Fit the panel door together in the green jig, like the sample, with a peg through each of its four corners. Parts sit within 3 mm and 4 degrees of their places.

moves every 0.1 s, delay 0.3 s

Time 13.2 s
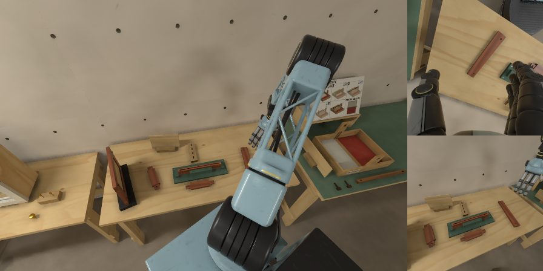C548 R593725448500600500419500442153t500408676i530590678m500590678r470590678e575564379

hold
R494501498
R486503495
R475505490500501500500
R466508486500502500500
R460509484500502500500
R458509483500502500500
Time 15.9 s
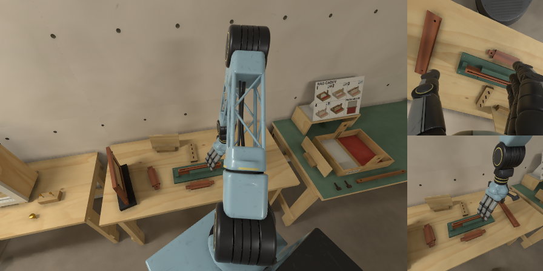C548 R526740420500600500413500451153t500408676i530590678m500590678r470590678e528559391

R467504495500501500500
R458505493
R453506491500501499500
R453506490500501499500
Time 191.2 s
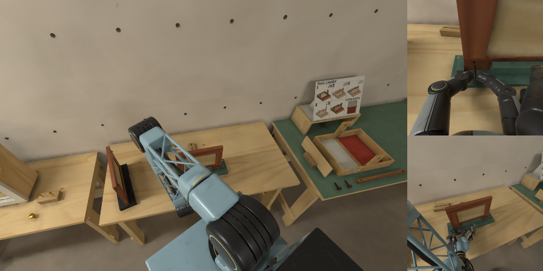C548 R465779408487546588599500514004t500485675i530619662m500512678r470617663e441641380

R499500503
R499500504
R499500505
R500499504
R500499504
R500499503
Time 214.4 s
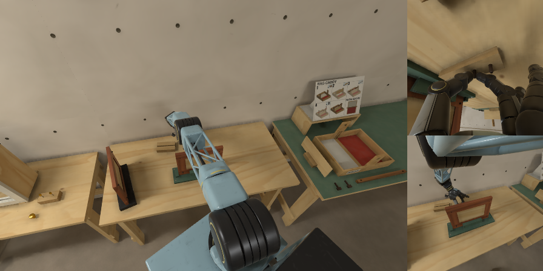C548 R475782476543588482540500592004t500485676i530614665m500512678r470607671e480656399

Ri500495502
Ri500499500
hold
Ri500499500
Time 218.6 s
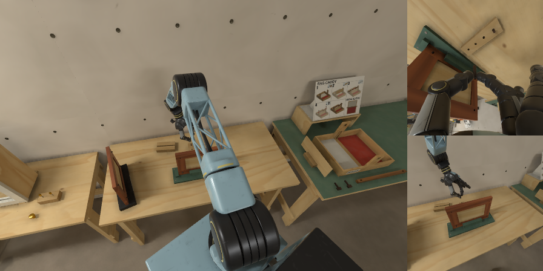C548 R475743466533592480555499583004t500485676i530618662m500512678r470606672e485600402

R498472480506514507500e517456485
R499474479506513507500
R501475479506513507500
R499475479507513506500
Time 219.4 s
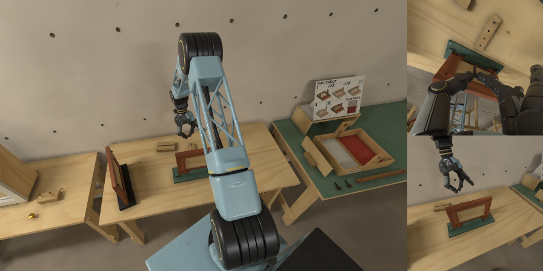C548 R473719450510599489582498557004t500485676i530618662m500512678r470606672e495561389

R497494468513507506500
R498496467513508505500
R499498467513508505500
R498499467513508505500
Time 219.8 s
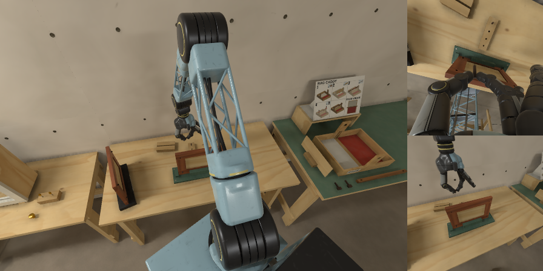C548 R472713439501600503590498544004t500485676i530618662m500512678r470606672e496547379

R498499466513507505500
R498500466513507505500
R498501467514507505500e460498477
R497504470514508505500
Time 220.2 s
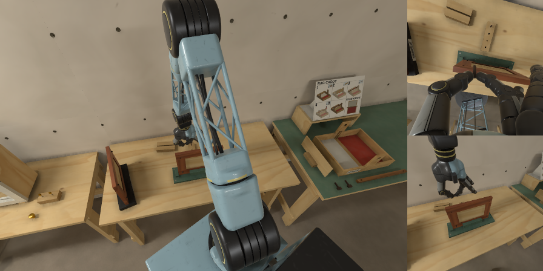C548 R471712426494597522594498534004t500485676i530618662m500512678r470606672e489538368

R496507473514507504500
R497510478515504503500
R498513482516501503500
R497516484516500503500
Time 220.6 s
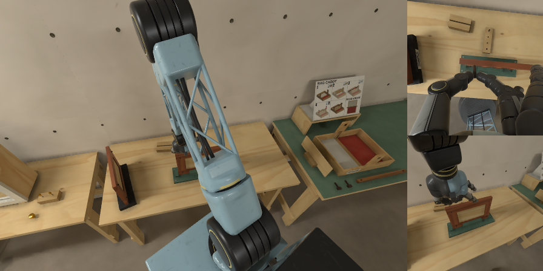C548 R470712413490591541597500523004t500485676i530618662m500512678r470606672e475536359

R497518485516500503500
R497520487516500503500e464556521
R497522489516500503500e473562529
R498524494516501503500e481566531
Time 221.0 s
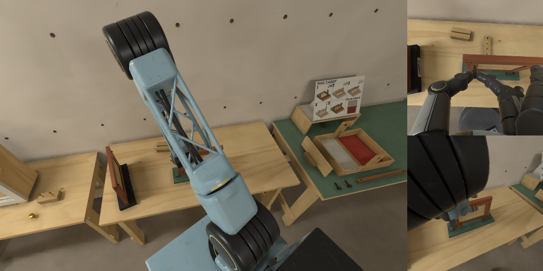C548 R469716405488580559598500520004t500485676i530618662m500512678r470606672e459547360

R497526498515502503500
R495528501514502503500
R494530505514503503500e479570515
R495530509512503503500e492561518
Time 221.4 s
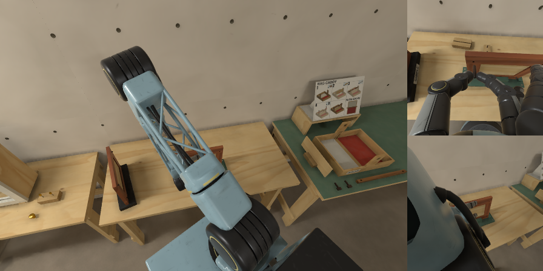C548 R468724401485564575598500520004t500485676i530618662m500512678r470606672e448570369

R496523513507502502500
R497513513
R498505508
R499503503
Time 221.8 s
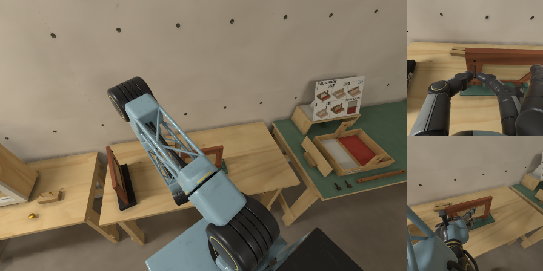C548 R466735404486549586599500516004t500485676i530618662m500512678r470606672e441596376

R500501501
hold
hold
hold
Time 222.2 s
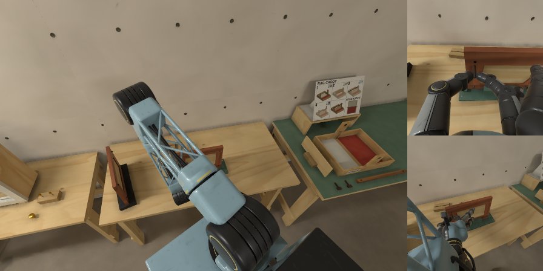C548 R465738407486547587599500515004t500485676i530618662m500512678r470606672e442600378

hold
R500500501
R500501503
R500501505
R500501506
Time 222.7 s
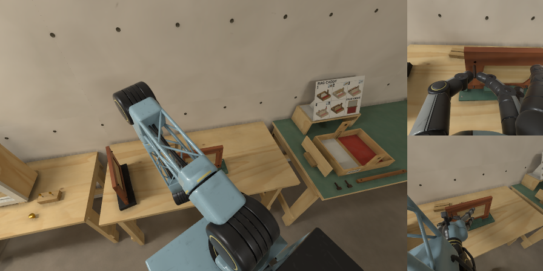C548 R465738407486547587599500515004t500485676i530618662m500512678r470606672e442599378

R500500507
R499500505
R499500504
hold
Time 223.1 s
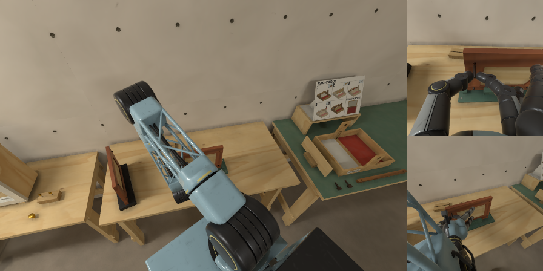C548 R465739409486547587599500515004t500485676i530618662m500512678r470606672e442599378

R500499503
hold
R500500502
R500500502
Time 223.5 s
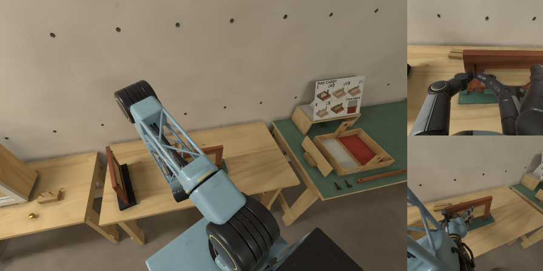C548 R464739411486547587599500515004t500485676i530618662m500512678r470606672e443599378

hold
R500499503
R499499503
R499500503
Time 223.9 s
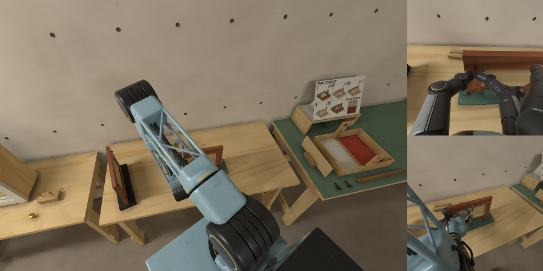C548 R464739412486547587599500515004t500485676i530618662m500512678r470606672e443598379

R499501503
R500500503
R500500503
R500500503
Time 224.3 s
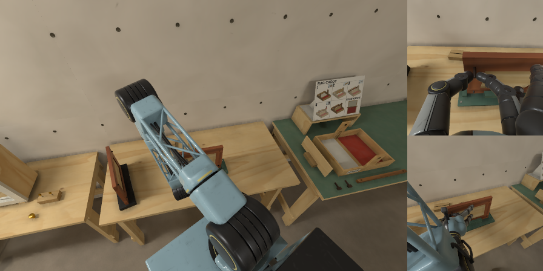C548 R464739413486547587599500515004t500485676i530618662m500512678r470606672e443598379

R499500503
hold
hold
hold
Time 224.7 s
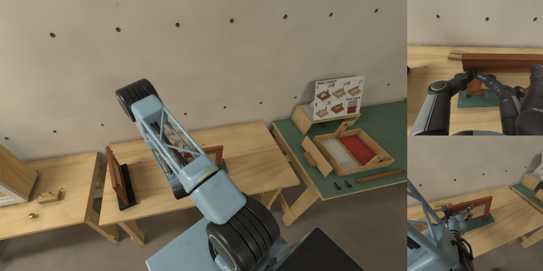C548 R464739414486547587599500515004t500485676i530618662m500512678r470606672e444597379

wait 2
R500500501
R500500502
R500500502
R500500502
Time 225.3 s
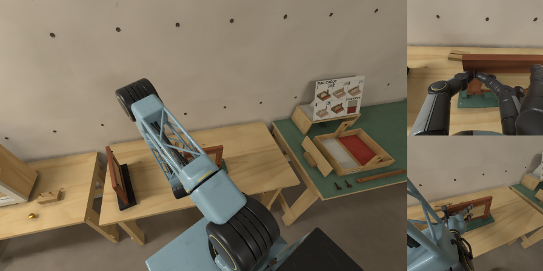C548 R464739415486547587599500515004t500485676i530618662m500512678r470606672e444597379

hold
hold
hold
hold
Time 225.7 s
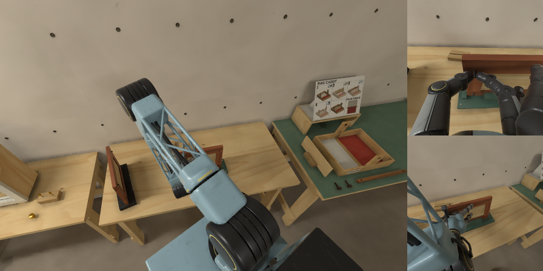C548 R464739415486547587599500515004t500485676i530618662m500512678r470606672e444597379

Rt500502499i500503497m500496498r500502499
Rt500501500i500501500m500499500r500501500
Rt500499500i500499500m500501500
hold
Rt500498500m500501500
Ri500501500m500501500
Rt500496500i500501500m500504500
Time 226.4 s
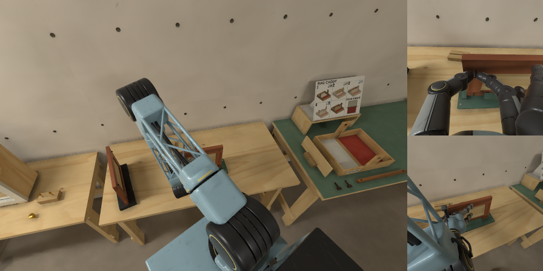C548 R464739415486547587599500515006t500484676i530619662m500513678r470606671e444597379

Rm500503500
hold
hold
hold
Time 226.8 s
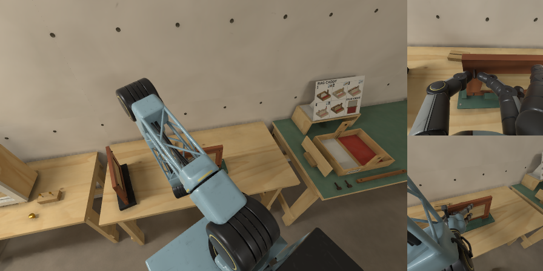C548 R464739415486547587599500515010t500482676i530619662m500515678r470606672e444597379

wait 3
R500499499
R500499497
R501500494
R503501492
R505501490i500502498m500501500r500507495
R507500491i500504497r500512492
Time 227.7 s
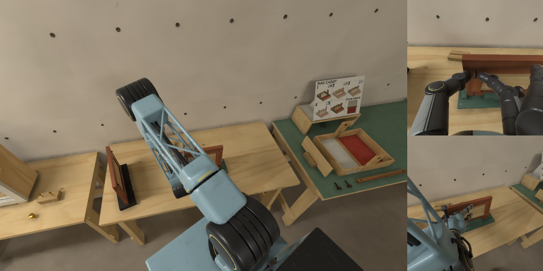C548 R464739415486547587599500515014t500480676i530618662m500516678r470606672e444597379

R509500493i500505496r500510493
R511500496i500504497r500513490
R511501499i500502498
R507501501r500506494
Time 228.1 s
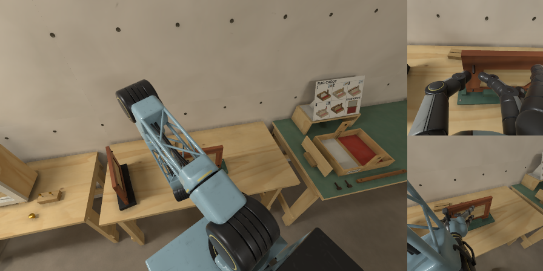C548 R465739411486547587599500515014t500480676i530620661m500517678r470609669e444599379

R503501501r500505496
R501500501i500503497r500504496
hold
Rr500505496
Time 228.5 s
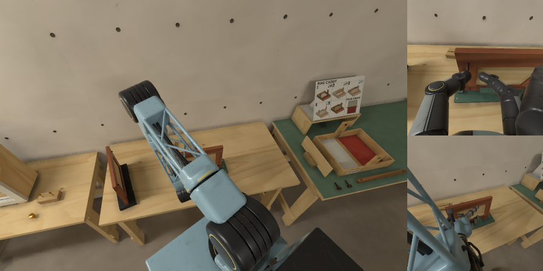C548 R469739410486547587599500515015t500480676i530623659m500517678r470621660e445600381

hold
hold
Ri500504496r500501499
R501500500
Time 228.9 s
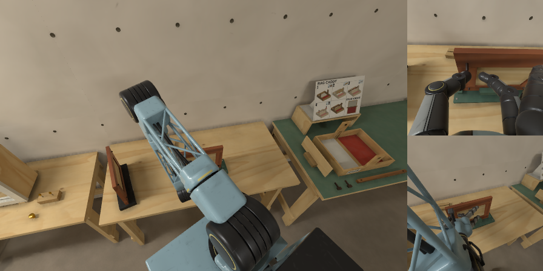C548 R470739411486547587599500515015t500480676i530622660m500517678r470622660e445600381

R502500500
Ri500503497
R501499501
hold
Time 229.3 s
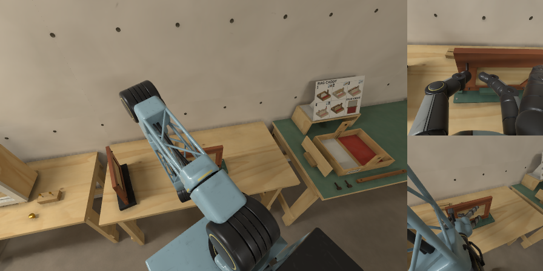C548 R470739411486547587599500515015t500480676i530622659m500517678r470625657e445600381

R500500502i500503497
R500501502
R500500503t500501500
R500500503
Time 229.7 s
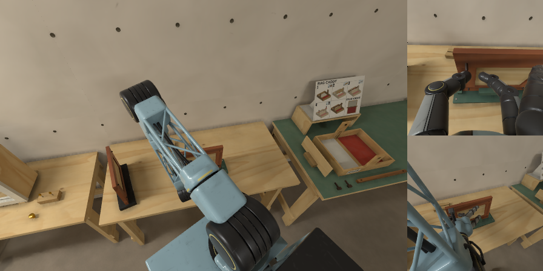C548 R470739411486547587599500515015t500480676i530621660m500517678r470625657e446600381

R499499503i500503497
R499500503
R499500503
R500500503i500503497
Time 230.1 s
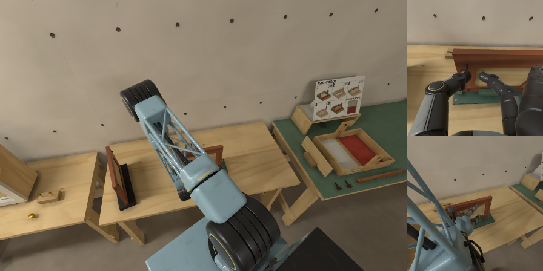C548 R470739412486547587599500515014t500480676i530620661m500517678r470625657e446600382

R500500502e497499498
R500500502i500503497
Ri500506494
R500500501
